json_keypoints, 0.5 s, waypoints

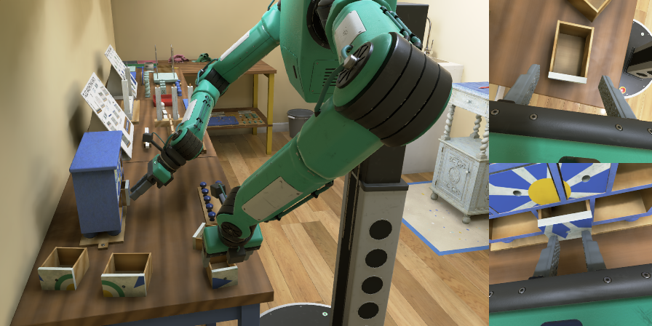R 572 -34 67, 74 10 -66, 13 -99 -1, 30. L 321 319 80, 12 -54 -84, -98 -22 0, 79. Base. Camera 343 1092 625, -7 -92 -39, -100 7 1
{"right": {"points": [483.4, -46.3, 146.9, 569.1, -9.4, 67.5, 575.6, -59.1, 67.2]}, "left": {"points": [306.6, 383.6, 180.5, 272.5, 308.6, 80.1, 369.1, 330.0, 80.1]}, "base": [0.0, 0.0, 0.000]}

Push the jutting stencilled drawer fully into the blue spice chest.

{"right": {"points": [495.1, -43.7, 146.2, 580.9, -6.6, 66.8, 587.4, -56.3, 66.4]}, "left": {"points": [306.5, 383.4, 180.5, 272.5, 308.4, 80.2, 369.1, 329.8, 80.1]}}
